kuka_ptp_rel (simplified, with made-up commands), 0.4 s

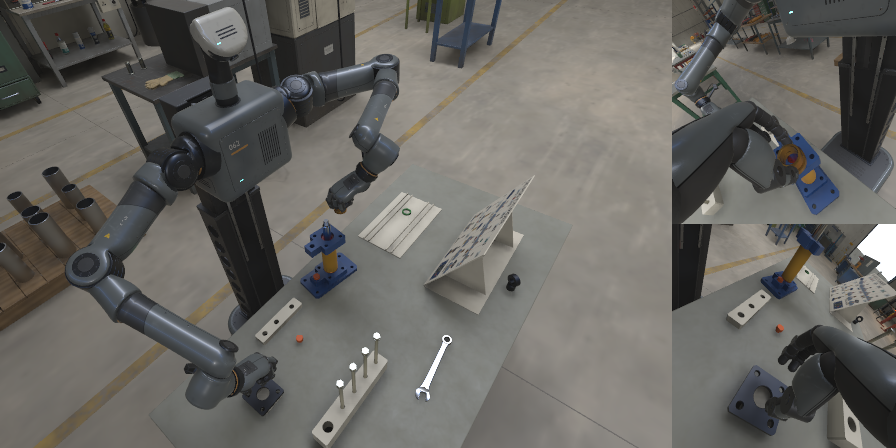R joints 13 75 -33 92 113 -67 -90, 437 -384 871, -1 0 -100, 0 100 0, 50, tips 17 13 124, 27 80 125, 6 80 124, -13 41 67. L joints 69 77 -66 132 128 -67 -44, 344 99 1085, -23 10 -97, 35 94 1, 15, tips 16 -24 124, 25 -67 125, 6 -45 63, -13 -42 57. Torso joints 757. Base. Camera 896 -539 1839, -48 53 -70, 78 63 -6

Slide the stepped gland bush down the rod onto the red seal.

R: PTP_REL {A1 -0.07, A2 0.15, A3 0.00, A4 0.38, A5 -0.08, A6 0.18, A7 0.26}
R: GRIP(50.3)
L: PTP_REL {A1 3.15, A2 -9.98, A3 -2.58, A4 -1.38, A5 -3.39, A6 0.25, A7 2.69}
L: GRIP(0.0)
